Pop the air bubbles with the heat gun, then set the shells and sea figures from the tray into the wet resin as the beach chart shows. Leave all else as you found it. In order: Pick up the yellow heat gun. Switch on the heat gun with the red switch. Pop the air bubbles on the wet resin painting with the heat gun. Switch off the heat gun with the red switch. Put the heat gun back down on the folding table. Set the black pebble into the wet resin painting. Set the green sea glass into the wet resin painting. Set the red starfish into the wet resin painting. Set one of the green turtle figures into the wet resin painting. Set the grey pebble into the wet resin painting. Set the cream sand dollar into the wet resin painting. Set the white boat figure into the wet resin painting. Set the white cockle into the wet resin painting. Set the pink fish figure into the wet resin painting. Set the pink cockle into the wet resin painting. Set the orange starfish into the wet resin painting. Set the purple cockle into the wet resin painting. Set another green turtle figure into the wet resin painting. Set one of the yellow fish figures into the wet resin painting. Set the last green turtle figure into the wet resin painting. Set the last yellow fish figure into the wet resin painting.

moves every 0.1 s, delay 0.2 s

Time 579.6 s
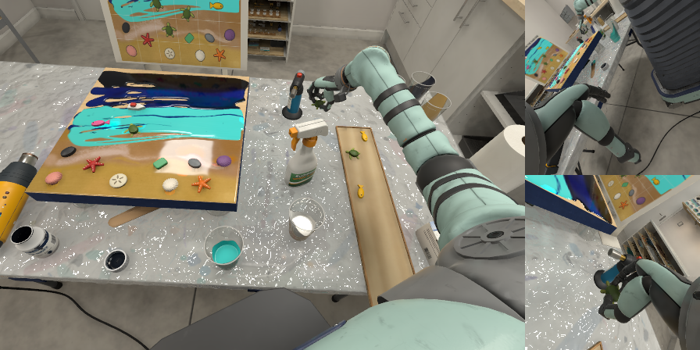C556 R548622394500600501440499580009t514524590i515554591m505536557e588590310 L359627227506600495434500425081t513516600i518405601m503405602e388574161 E475550

R498483498
R498484498
R498484498500501500500
R498485498
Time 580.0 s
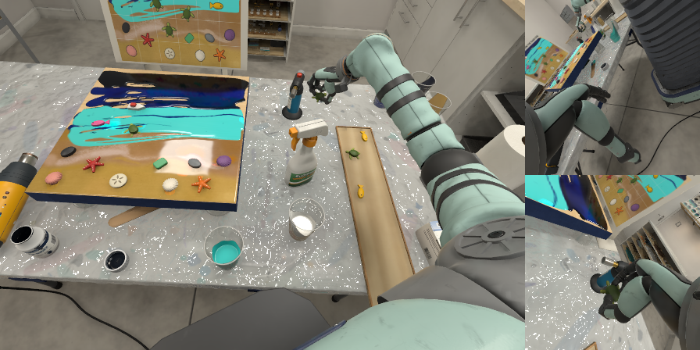C556 R546616394500600501440499580009t514524590i515554591m505536557e589588311 L359627227506600495434500425081t513516600i518405601m503405602e388574161 E475550

R495486498500501500500
R494487497499502500500
R494488496
R495491497500501500500
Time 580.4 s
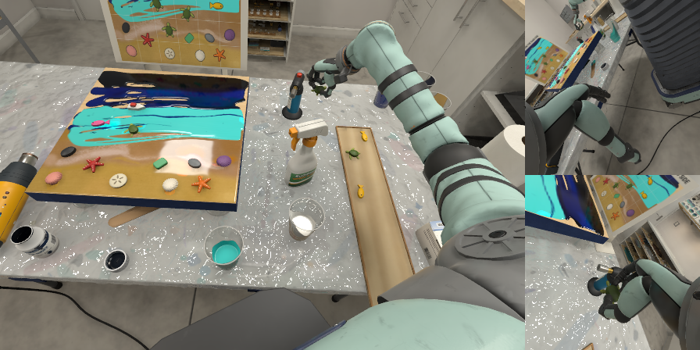C556 R544610393500600500442500581009t514524590i515554591m505536557e589586312 L359627227506600495434500425081t513516600i518405601m503405602e388574161 E475550

R497493498
R499494498500501501500
hold
hold
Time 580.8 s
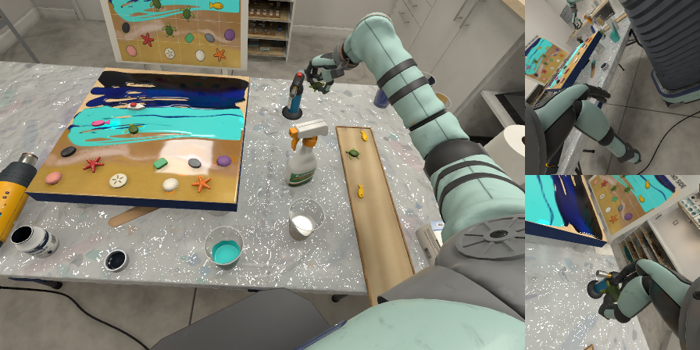C556 R542607392500600500444500583009t514524590i515554591m505536557e589585313 L359627227506600495434500425081t513516600i518405601m503405602e388574161 E475550

hold
R499499499
R497498498
R495498497501501500500
R493498496
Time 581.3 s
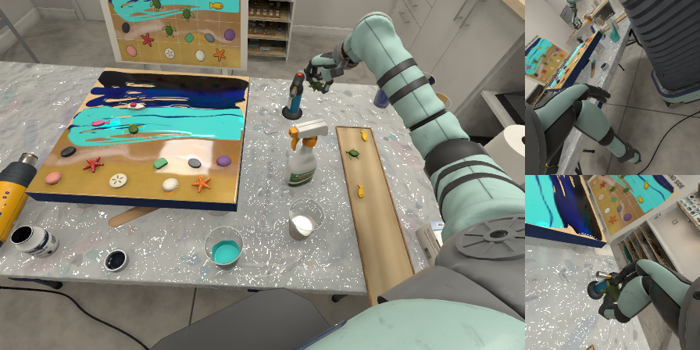C556 R541607392500600500444500583009t514524590i515554591m505536557e589585313 L359627227506600495434500425081t513516600i518405601m503405602e388574161 E475550

R490497495500502500500e493503501
R487496495
R486497494500501500500
R487498494500502500500
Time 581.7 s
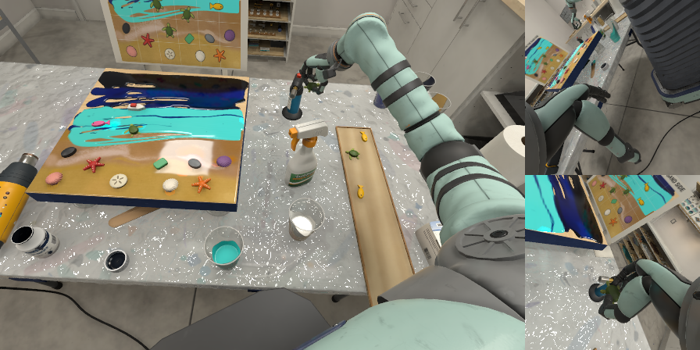C556 R537607391500600500446500584009t514524590i515554591m505536557e587586313 L359628227506600495434500425081t513516600i518405601m503405602e388574161 E475550

R487498494
R487497493500501500500
R487498493
R486499494500501500500
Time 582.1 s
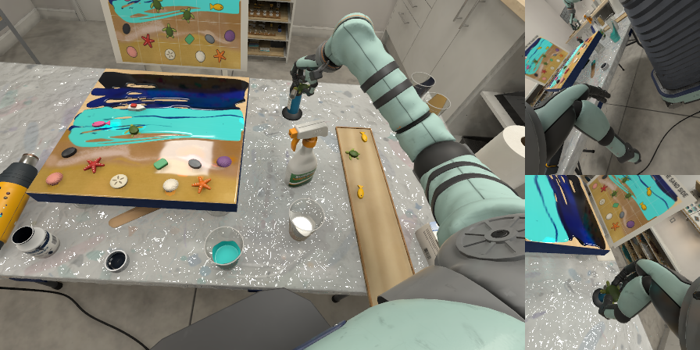C556 R531606389500600500448500585009t514524590i515554591m505536557e585587314 L359628227506600495434500425081t513516600i518405601m503405602e388574161 E475550

R486499494
R487499494500501500500
R487499494
R487499493500501500500
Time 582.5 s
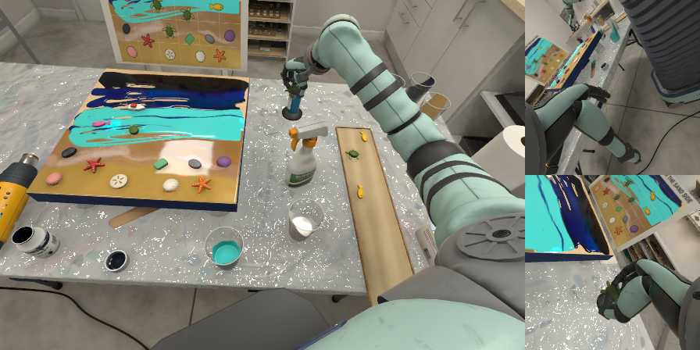C556 R525606386501600500449500586009t514524590i515554591m505536557e583587315 L359628227506600495434500425081t513516600i518405601m503405602e388574161 E475550

R487499493
R487498494500501501500
R487499494500501501500
R487500494
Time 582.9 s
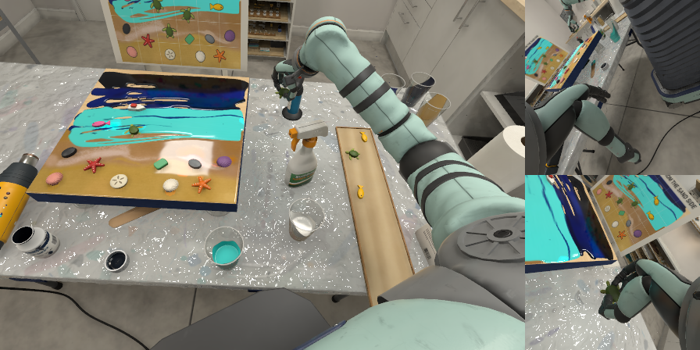C556 R518606383500600500451500587009t514524590i515554591m505536557e579588316 L359628227506600495434500425081t513516600i518405601m503405602e388574161 E475550

R487500495500501500500
R486500494
R486499494
R488499494501501500500
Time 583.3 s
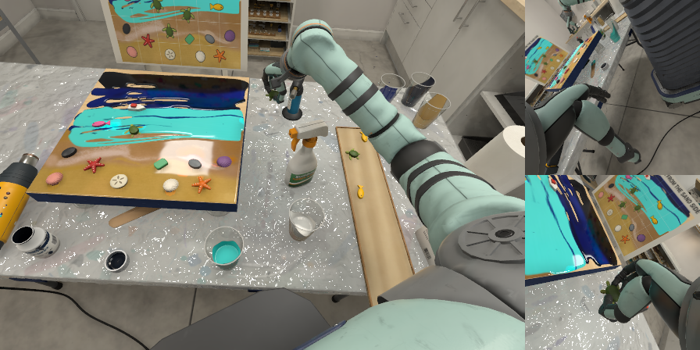C556 R512607381501600500452500588009t514524590i515554591m505536557e576589317 L359628227506600495434500425081t513516600i518405601m503405602e388574161 E475550

R488499494
R487499495e487504502
R487500495
R487500495
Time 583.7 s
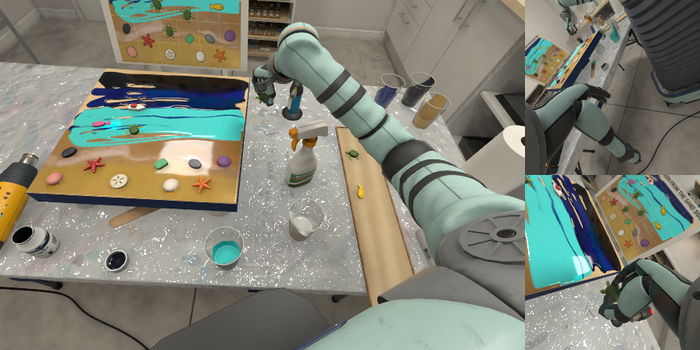C556 R505607379501600501452499588009t514524590i515554591m505536557e571591317 L359628227506600495434500425081t513516600i518405601m503405602e388574161 E475550

R487499495
R486499494
R487500494500499500500
R487501494500498500500
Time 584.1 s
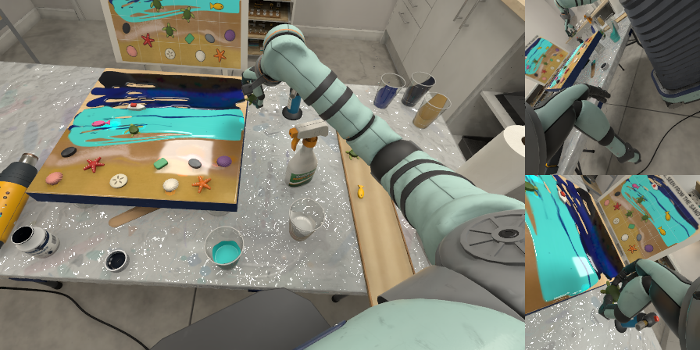C556 R499607377501600501452499588009t514524590i515554591m505536557e568591318 L359627227506600495434500425081t513516600i518405601m503405602e388574161 E475550

R487501494500498501500
R487501494500498501500
R487501494500497500500
R488500494500496500500
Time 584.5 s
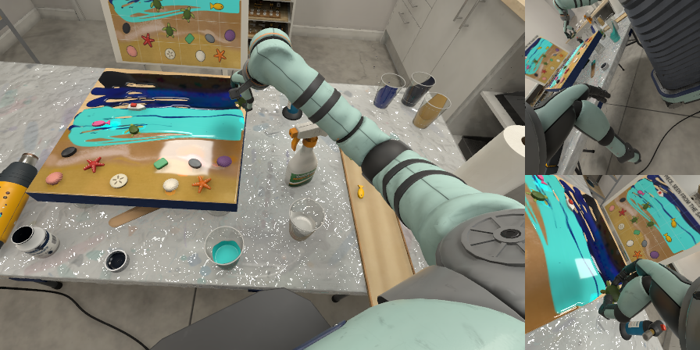C556 R492608374500600501450499587009t514524590i515554591m505536557e563592318 L359628227506600495434500425081t513516600i518405601m503405602e388574161 E475550

R488501494500496500500
R487502494500496500500
R487502494500496501500
R488501494500495501500
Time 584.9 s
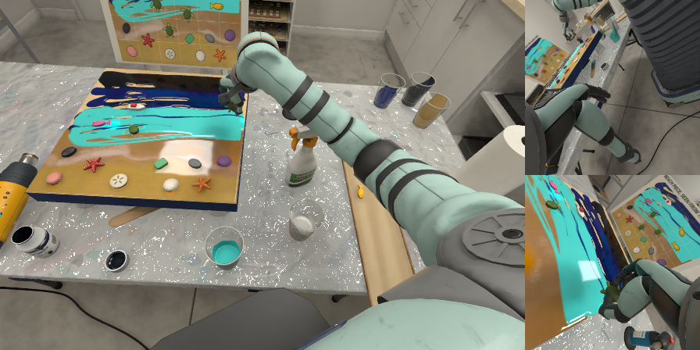C556 R486610372501600501445500583009t514524590i515554591m505536557e559592319 L359628227506600495434500425081t513516600i518405601m503405602e388574161 E475550

R488501494500495500500
R487502494500495500500
R487502494500495500500
R487502494500495500500
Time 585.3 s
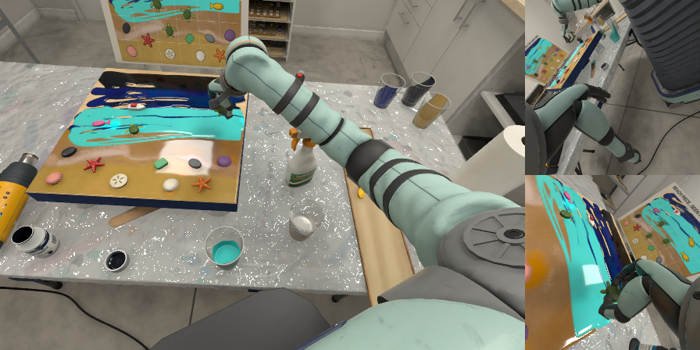C556 R480611369501600501439500579009t514524590i515554591m505536557e555592319 L359627227506600495434500425081t513516600i518405601m503405602e388574161 E475550

R487502495500496501500
R488502495500496501500
R488501494500495500500
R487501494500495500500
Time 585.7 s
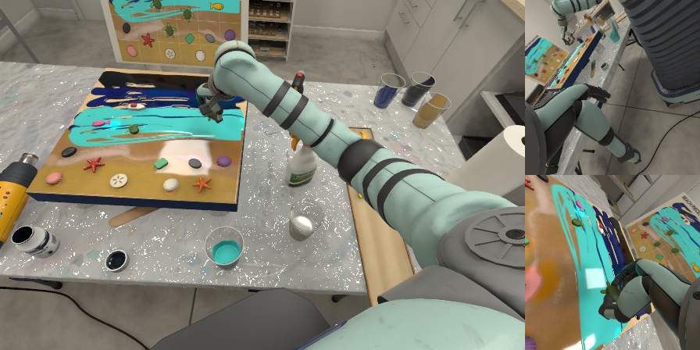C556 R474612368500600501434500575009t514524590i515554591m505536557e552592319 L359628227506600495434500425081t513516600i518405601m503405602e388574161 E475550

R487502494500495501500
R487502494500495501500
R487502495500495500500
R488502495500495500500
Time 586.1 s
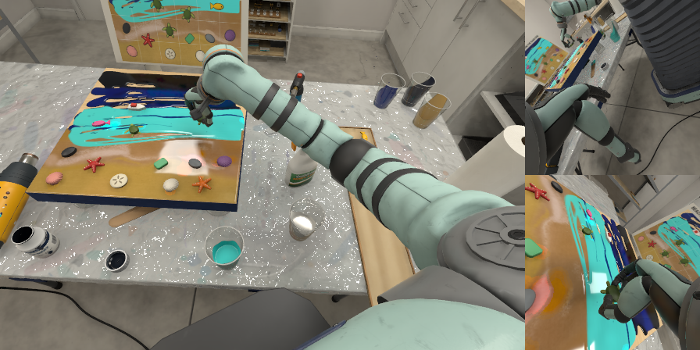C556 R467614365500600501428500569009t514524590i515554591m505536557e547592319 L359628227506600495434500425081t513516600i518405601m503405602e388574161 E475550

R488502494500495500500
R488502494501495500500
R488503494500495501500
R488503494500495501500
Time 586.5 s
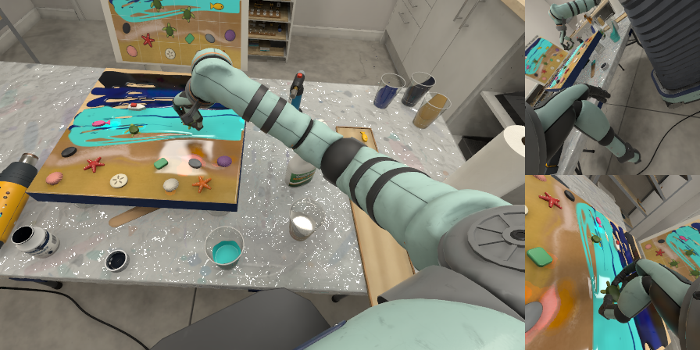C556 R461616363501600501423500563009t514524590i515554591m505536557e543591318 L359628227506600495434500425081t513516600i518405601m503405602e388574161 E475550

R488503495500494500500
R488504495500494500500
R488504495500494501500
R489504495500494501500
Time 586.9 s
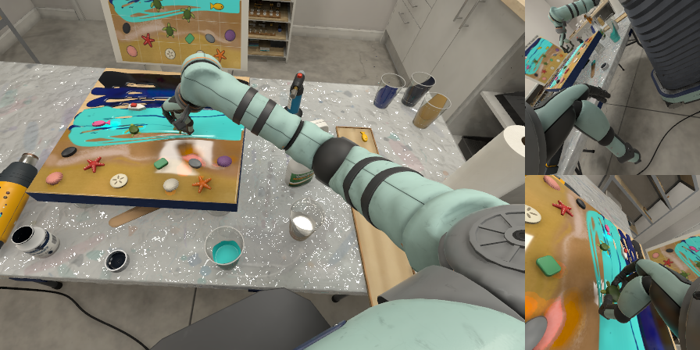C556 R455618361500600501417500556009t514524590i515554591m505536557e539591318 L360628227506600495434500425081t513516600i518405601m503405602e388574161 E475550

R490505494500494500500
R491506495501495500500
R492504496501496500500
R494503497500496500500
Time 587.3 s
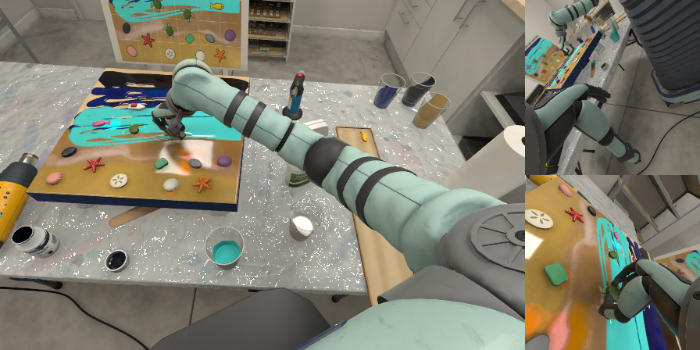C556 R450621359500600501413500549009t514524590i515554591m505536557e535591317 L360628227506600495434500425081t513516600i518405601m503405602e389574161 E475550

R496501498500497501500
R498500498500498501500
hold
R501499499
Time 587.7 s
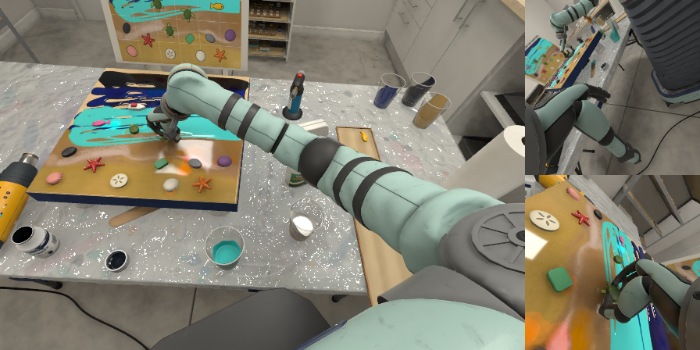C556 R447622358500600501411499545009t514524590i515554591m505536557e534590317 L360628227506600495434500425081t513516600i518405601m503405602e389574161 E475550

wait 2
R501500500t501500500
R501501499
R502502499
R502503499
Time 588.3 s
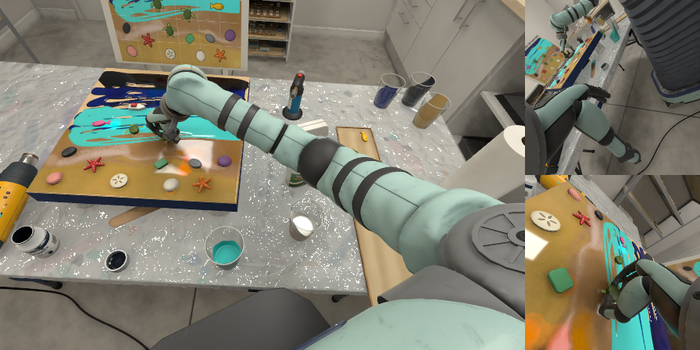C556 R447623358500600501410499544009t515524590i515554591m505536557e533590317 L360628227506600495434500425081t513516600i518405601m503405602e389574161 E475550

R501503499
R500502499499500500500
hold
hold
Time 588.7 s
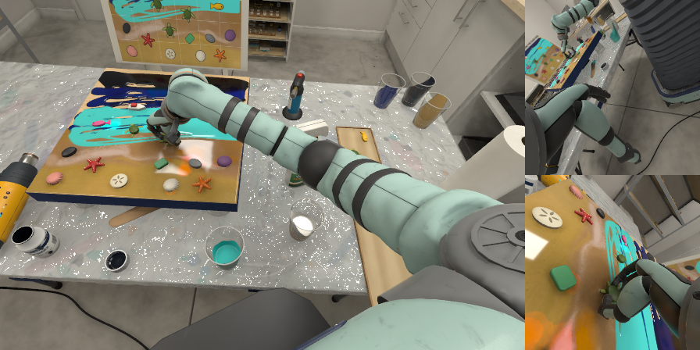C556 R447625358500600501410499544009t515523590i515554591m505536557e533591316 L360627227506600495434500425081t513516600i518405601m503405602e388574161 E475550

hold
Ri500499500
Ri500499500
Rt500499500i500501500
Rt500498500i500502500
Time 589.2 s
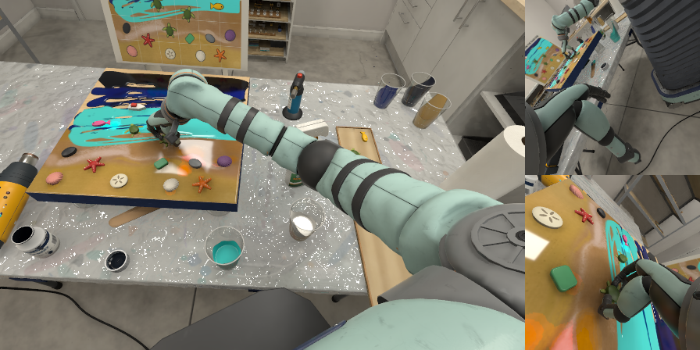C556 R447625357500600500410500544009t515523590i515554591m505536557e533591316 L360628227506600495434500425081t513516600i518405601m503405602e389574161 E475550

Rt500497500i500503499
Rt500496500i500503500
Rt499496500i499505500m500500502
Rm500500504
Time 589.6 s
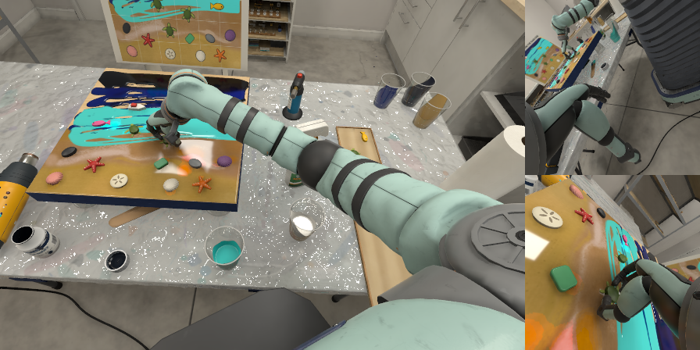C556 R447625357500600500410500544014t515520590i515557591m505536557e533591316 L360628227506600495434500425081t513516600i518405601m503405602e389574161 E475550

Rt499499500
Rm500500503
Rt499500500
hold
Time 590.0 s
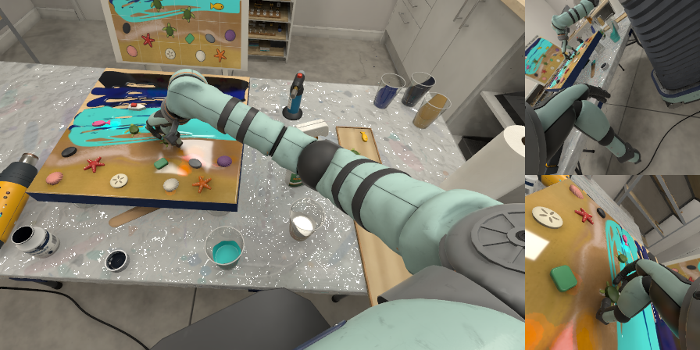C556 R447625357500600500410500544018t514518590i514561591m505536562e533591316 L360628227506600495434500425081t513516600i518405601m503405602e389574161 E475550

hold
R503491500t500498500i500502500
R505483500
R509476500500502500500
R514469500500505500500
R521464501500509500500
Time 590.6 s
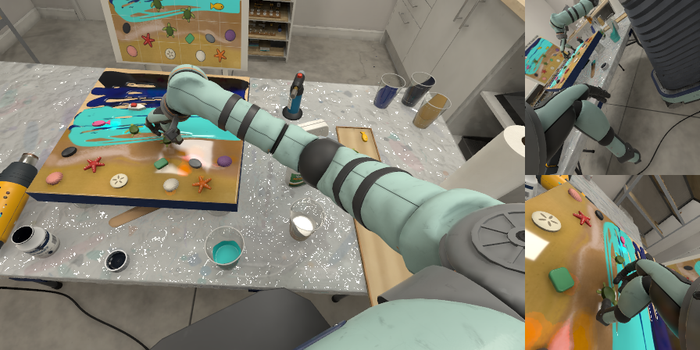C556 R448621358500600500411500545021t514516590i514562591m505536562e535590318 L360628227506600495434500425081t513516600i518405601m503405602e389574161 E475550

R529462503500512500500
R535463504500515500500
R537465504500517500500
R540468505500518499500
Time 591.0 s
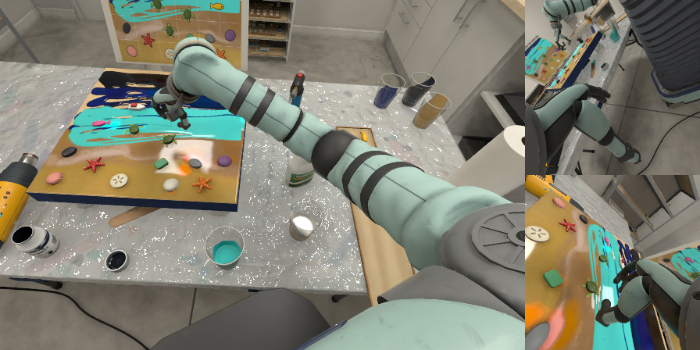C556 R458605359499600501418499558021t514516590i514563591m505536562e543587321 L360628227506600495434500425081t513516600i518405601m503405602e389574161 E475550

R543472506499517499500
R545477507499515499500
R548482507500513499500e529496502
R550486507500512500500
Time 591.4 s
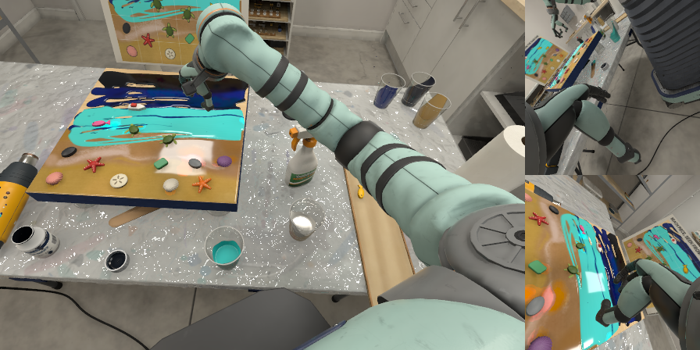C556 R473594360499600501434499575021t514516590i514563591m505536562e551585323 L359628227506600495434500425081t513516600i518405601m503405602e388574161 E475550

R551490507499511500500
R551492507499510499500
R551493506500510499500e535495493
R552493505500510499500
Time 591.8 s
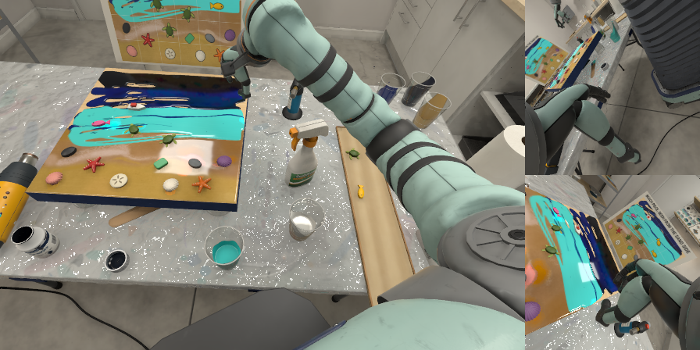C556 R494588363499600501449499586021t514516590i514563591m505536562e566583323 L359627227506600495434500425081t513516600i518405601m503405602e388574161 E475550

R552494504499510499500
R552495502499509499500e535495487
R551495501500509500500
R551497501500509500500
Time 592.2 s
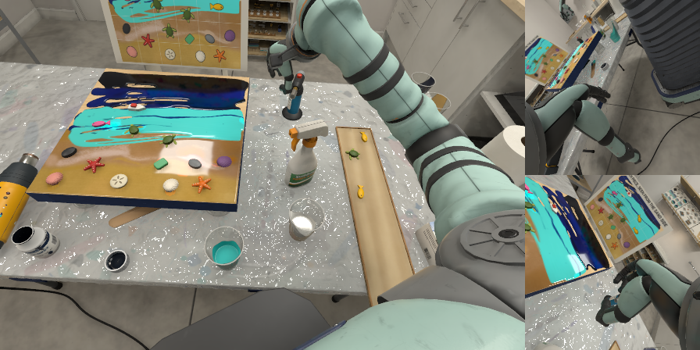C556 R519585366500600501464499593021t514516590i514563591m505536562e586581317 L359628227506600495434500425081t513516600i518405601m503405602e388574161 E475550

R552500502499509499500e531498479
R551502501499508499500
R550504500500508499500e525504475
R550508500500509499500
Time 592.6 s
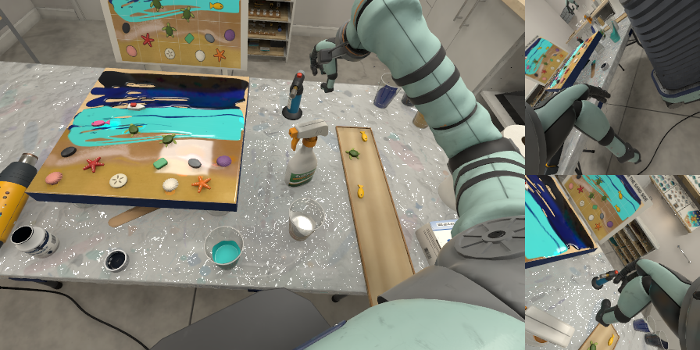C556 R541584366500600501477499597021t514516590i514563591m505536562e601580307 L359627227506600495434500425081t513516600i518405601m503405602e388574161 E475550

R550513501500509500500e516512473
R548519503500508499500
R544526504500508499500
R541531504500508499500e501523477
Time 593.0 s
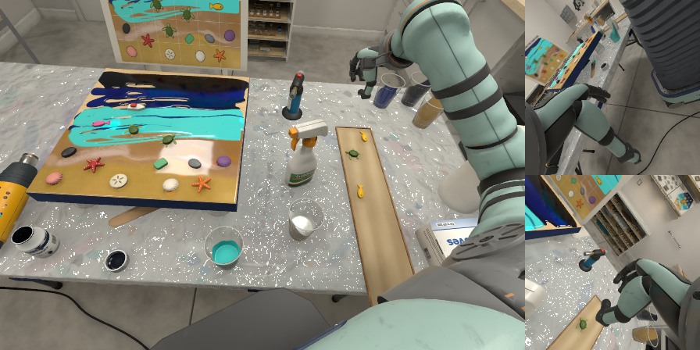C556 R560588367500600501487499599021t514516590i514563591m505536562e607583298 L359628227506600495434500425081t513516600i518405601m503405602e388574162 E475550

R538534504500508499500
R530539504500508500500
R521544504500508499500
R509548504500508499500
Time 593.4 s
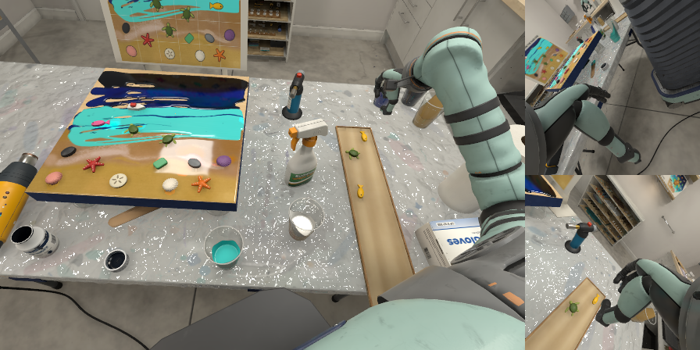C556 R579603369500600501501499600021t514516590i514563591m505536562e607594286 L359627227506600495434500425081t513516600i518405601m503405602e388574162 E475550

R499550504500508500500
R496550503500507500500
R495549503500506499500
R496544502501506499500
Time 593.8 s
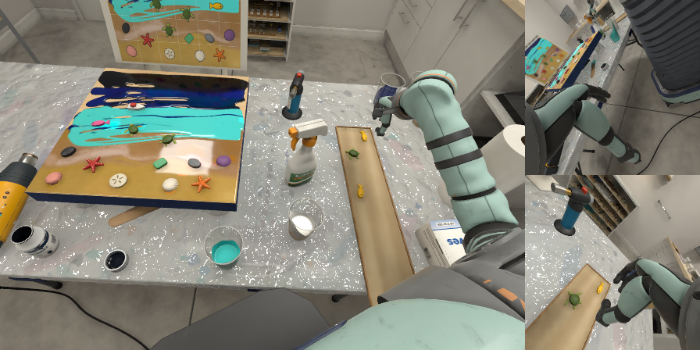C556 R582624371500600500512500599021t514516590i514563591m505536562e601603281 L359627227506600495434500425081t513516600i518405601m503405602e388574162 E475550

R496537501501504500500
R498527500500502500500
R500518499500502500500
R501509499
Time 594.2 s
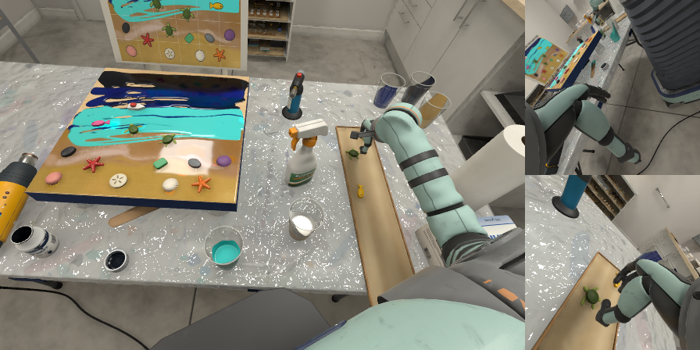C556 R580641372501600500519500598021t514516590i514563591m505536562e597608279 L359627227506600495434500425081t513516600i518405601m503405602e388574161 E475550

hold
hold
R500499500
hold
